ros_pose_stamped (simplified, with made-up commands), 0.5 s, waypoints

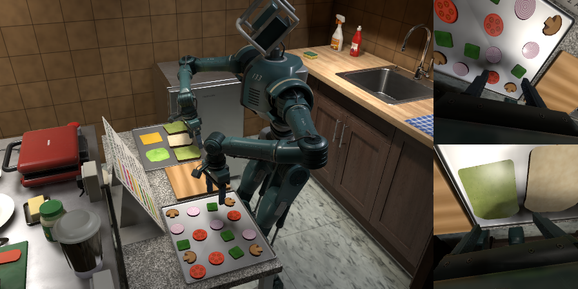R 346 -86 57, -17 5 -98, 16 -98 -8, 110. L 365 370 105, 0 0 -100, 30 -96 0, 70. Base. Camera 601 1332 915, -21 -83 -52, -97 24 0
right_pose: {position: {x: 0.3465, y: -0.0858, z: 0.0570}, orientation: {x: -0.993, y: -0.081, z: 0.081, w: 0.032}}
right_gripper: {position: 0.1100}
left_pose: {position: {x: 0.3650, y: 0.3703, z: 0.1054}, orientation: {x: 0.989, y: 0.149, z: -0.002, w: 0.001}}
left_gripper: {position: 0.0700}
base: {forward: 0.0000, left: 0.0000, turn_left: 0.000}

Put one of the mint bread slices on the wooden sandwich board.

right_pose: {position: {x: 0.3763, y: -0.0744, z: 0.0691}, orientation: {x: -0.999, y: -0.045, z: 0.001, w: -0.002}}
left_pose: {position: {x: 0.3651, y: 0.3700, z: 0.1054}, orientation: {x: 0.989, y: 0.149, z: -0.002, w: 0.001}}
base: {forward: -0.0001, left: 0.0002, turn_left: 0.000}
